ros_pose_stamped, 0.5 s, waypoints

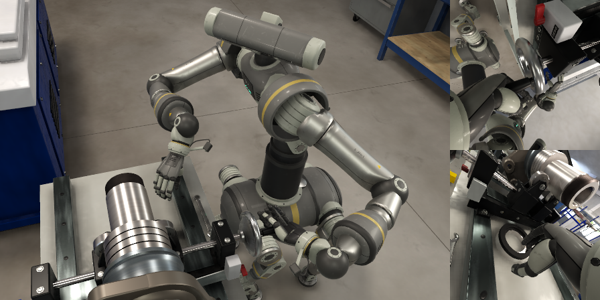R 525 187 123, 13 16 -98, 63 75 21, 42, tips 13 12 105, 18 66 106, 3 66 105, -10 68 102, -23 69 92. L 336 409 221, 45 -77 46, 0 51 86, 0, tips 13 -47 100, 19 -49 107, 4 -36 103, -10 -39 102, -24 -40 92. Camera 679 948 1006, -28 -68 -68, -94 33 6
right_pose: {position: {x: 0.5251, y: 0.1866, z: 0.1231}, orientation: {x: 0.341, y: 0.934, z: 0.098, w: 0.036}}
right_gripper: {position: 0.0416}
right_thumb: {thumb_x: 0.0128, thumb_y: 0.0122, thumb_z: 0.1047}
right_index: {index_x: 0.0176, index_y: 0.0664, index_z: 0.1057}
right_middle: {middle_x: 0.0030, middle_y: 0.0663, middle_z: 0.1055}
right_ring: {ring_x: -0.0102, ring_y: 0.0677, ring_z: 0.1022}
right_little: {little_x: -0.0231, little_y: 0.0686, little_z: 0.0915}
left_pose: {position: {x: 0.3358, y: 0.4092, z: 0.2212}, orientation: {x: 0.482, y: 0.201, z: 0.116, w: 0.845}}
left_gripper: {position: 0.0000}
left_thumb: {thumb_x: 0.0132, thumb_y: -0.0468, thumb_z: 0.0998}
left_index: {index_x: 0.0191, index_y: -0.0488, index_z: 0.1072}
left_middle: {middle_x: 0.0035, middle_y: -0.0365, middle_z: 0.1028}
left_ring: {ring_x: -0.0104, ring_y: -0.0385, ring_z: 0.1021}
left_little: {little_x: -0.0235, little_y: -0.0403, little_z: 0.0920}

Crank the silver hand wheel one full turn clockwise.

right_pose: {position: {x: 0.5246, y: 0.1858, z: 0.1236}, orientation: {x: 0.341, y: 0.934, z: 0.099, w: 0.036}}
right_gripper: {position: 0.0419}
right_thumb: {thumb_x: 0.0131, thumb_y: 0.0124, thumb_z: 0.1047}
right_index: {index_x: 0.0176, index_y: 0.0660, index_z: 0.1054}
right_middle: {middle_x: 0.0031, middle_y: 0.0664, middle_z: 0.1054}
right_ring: {ring_x: -0.0103, ring_y: 0.0675, ring_z: 0.1022}
right_little: {little_x: -0.0228, little_y: 0.0684, little_z: 0.0913}
left_pose: {position: {x: 0.3045, y: 0.4063, z: 0.2238}, orientation: {x: 0.486, y: 0.202, z: 0.116, w: 0.842}}
left_gripper: {position: 0.0504}
left_thumb: {thumb_x: 0.0126, thumb_y: -0.0082, thumb_z: 0.1049}
left_index: {index_x: 0.0173, index_y: -0.0716, index_z: 0.1049}
left_middle: {middle_x: 0.0032, middle_y: -0.0703, middle_z: 0.1049}
left_ring: {ring_x: -0.0105, ring_y: -0.0693, ring_z: 0.1020}
left_little: {little_x: -0.0242, little_y: -0.0710, little_z: 0.0922}
